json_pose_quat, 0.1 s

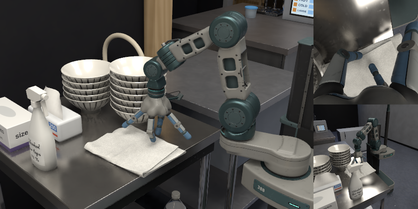R 208 -441 863, 0 0 -100, 91 41 0, 33, tips 0 -26 158, 124 0 139, 0 26 158, -124 0 138. Camera 1116 430 1583, -65 -62 -43, -69 72 1
{"arm": {"position": [0.208, -0.441, 0.863], "rotation": [0.001, -0.542, -0.840, 0.000], "gripper": 0.033, "thumb": [0.000, -0.026, 0.158], "index": [0.124, 0.000, 0.139], "middle": [0.000, 0.026, 0.158], "ring": [-0.124, 0.000, 0.138]}}

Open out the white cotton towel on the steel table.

{"arm": {"position": [0.206, -0.441, 0.860], "rotation": [0.000, -0.543, -0.840, 0.001], "index": [0.124, 0.000, 0.138]}}
